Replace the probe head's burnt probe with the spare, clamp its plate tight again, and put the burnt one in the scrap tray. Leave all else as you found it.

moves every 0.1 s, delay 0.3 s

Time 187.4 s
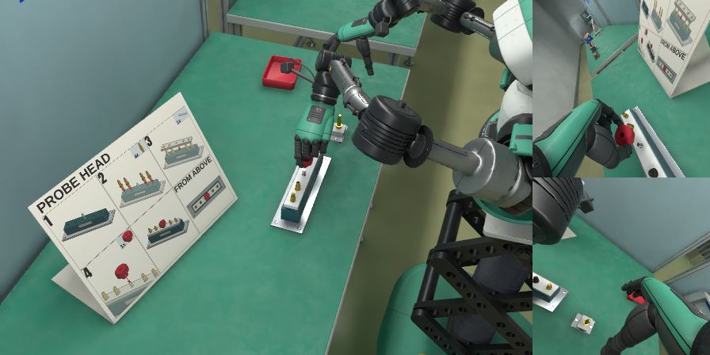C545 R552699551500600500408500540096t515488623i521606624m504606625r487607622l472604602e626688598 L523721491498600500540501592019t514476624i515430625m507455563r490457556l478458551e552652435

L497500479499514500500
L497500478499514500500
L497500477500515500500
L496501477500516500500
L496501476500516500500
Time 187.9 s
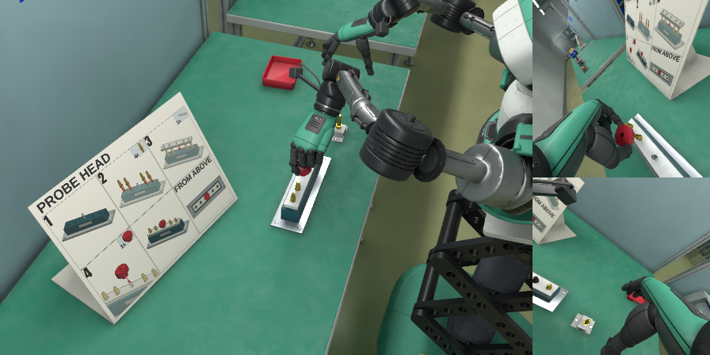C545 R552699551500600500408500540096t515488623i521606624m504606625r487607622l472604602e626688598 L522720483498600500559501581019t514476624i515430625m507455563r490457556l478458551e554651423

L496501475500516500500
L497501474500517499500t508457481
L496501474499517500500
L496502474499517500500e516524459
L496502475500518500500e519530458
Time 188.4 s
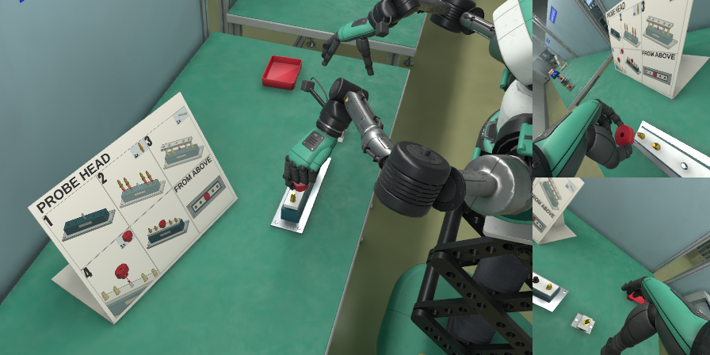C545 R552699551500600500408500540096t515488623i521606624m504606625r487607622l472604602e626688598 L519720470499600501580501560019t514476624i515430625m507455563r490457556l478458551e559655401

L496502474500518500500e522532460
L496502474500517500500t502457481e525531463
L496505475500517500500
L497510477500517500500
L498513481500517500500
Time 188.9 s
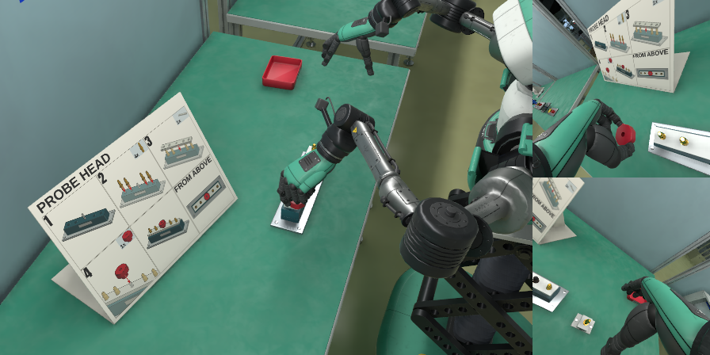C545 R552699551500600500408500540096t515488623i521606624m504606625r487607622l472604602e626688598 L517721458499600500594500535019t519476624i515430625m507455563r490457556l478458551e566665385

L498516485500516500500t501457480
L498519490500515500500
L499521494500515500500
L500521497500514500500
L500520498500513500500t502458482i508545478
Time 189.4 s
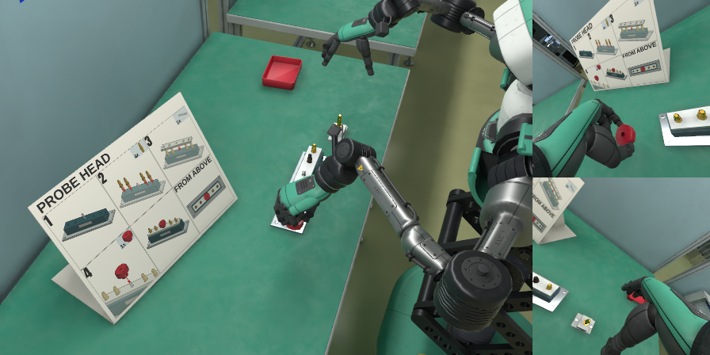C545 R552699551500600500408500540096t515488623i521606624m504606625r487607622l472604602e627688598 L516727447500600501600500507019t518476624i515430625m507455563r490457556l478458551e579679372

L500519499500512500500
L500517500500511500500
L500515500500510501500
L500513500500509501500
L500511500500508500500
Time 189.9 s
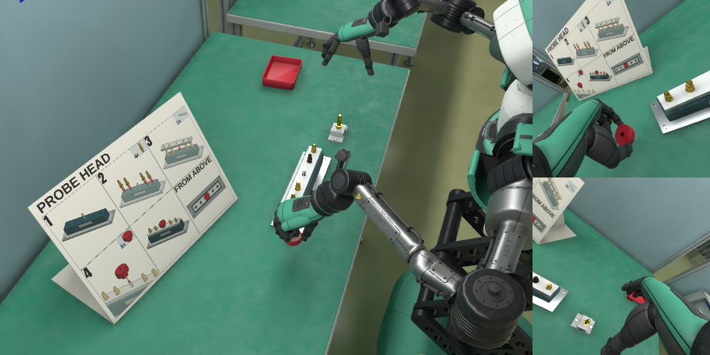C545 R552699551500600500408500540096t515488623i521606624m504606625r487607622l472604602e626688598 L515738446500600500598500481019t515476624i515429625m507455563r490457556l478458551e585685368

L500508500500507500500
L500505500
Lt506459481
L501500500501500500500
hold
